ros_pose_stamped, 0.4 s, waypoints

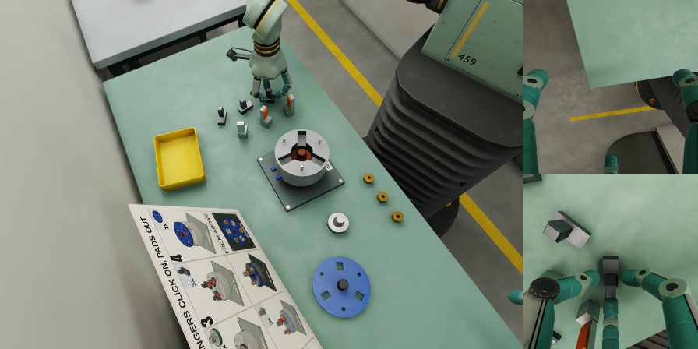R 334 -396 35, 0 0 -100, -100 0 0, 30, tips 0 -23 147, 20 11 147, -20 11 146. L 487 303 218, 0 0 -100, 0 -100 0, 142, tips 0 82 147, 71 -41 147, -71 -41 147. Base. Camera 731 3 689, -28 -34 -90, -68 73 -6
right_pose: {position: {x: 0.3340, y: -0.3957, z: 0.0355}, orientation: {x: -0.706, y: 0.709, z: 0.002, w: 0.001}}
right_gripper: {position: 0.0297}
right_thumb: {thumb_x: 0.0000, thumb_y: -0.0229, thumb_z: 0.1465}
right_index: {index_x: 0.0199, index_y: 0.0112, index_z: 0.1466}
right_middle: {middle_x: -0.0198, middle_y: 0.0112, middle_z: 0.1462}
left_pose: {position: {x: 0.4866, y: 0.3029, z: 0.2176}, orientation: {x: -1.000, y: 0.000, z: 0.001, w: 0.001}}
left_gripper: {position: 0.1421}
left_thumb: {thumb_x: 0.0000, thumb_y: 0.0820, thumb_z: 0.1466}
left_index: {index_x: 0.0711, index_y: -0.0410, index_z: 0.1465}
left_middle: {middle_x: -0.0711, middle_y: -0.0410, middle_z: 0.1465}
base: {forward: 0.0000, left: 0.0000, turn_left: 0.000}

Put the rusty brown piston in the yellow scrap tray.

right_pose: {position: {x: 0.3350, y: -0.3941, z: 0.0681}, orientation: {x: -0.702, y: 0.712, z: 0.002, w: 0.001}}
right_gripper: {position: 0.0214}
right_thumb: {thumb_x: 0.0000, thumb_y: -0.0179, thumb_z: 0.1445}
right_index: {index_x: 0.0129, index_y: 0.0072, index_z: 0.1437}
right_middle: {middle_x: -0.0131, middle_y: 0.0079, middle_z: 0.1437}
left_pose: {position: {x: 0.4865, y: 0.3031, z: 0.2175}, orientation: {x: -1.000, y: -0.001, z: 0.001, w: 0.001}}
base: {forward: 0.0001, left: 0.0001, turn_left: 0.000}
